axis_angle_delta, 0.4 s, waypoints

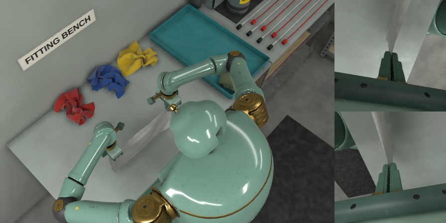R 408 -157 970, 0 -1 -100, 100 -4 0, 2. L 419 170 969, 0 0 -100, -100 4 0, 2. Base. Camera -127 427 2330, 34 -36 -87, -73 -69 1

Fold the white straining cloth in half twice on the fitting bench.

right position: 0.0 0.0 0.0; gripper: 0.4
left position: 0.0 -0.1 0.0; rotation: 0.88 0.28 -0.38 0.1; gripper: 0.5
base: 0.0 0.0 0.0
